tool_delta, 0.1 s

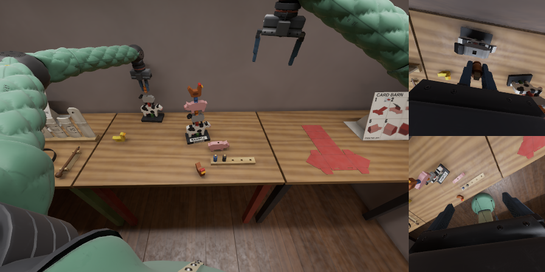R 237 193 572, 0 100 0, 96 0 -30, 110. L -376 488 917, 0 100 -1, 100 0 -6, 21. Base. Camera 738, 0 70 71, 100 0 0

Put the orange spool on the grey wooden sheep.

R499500500 L512492503501501500479 B500500500
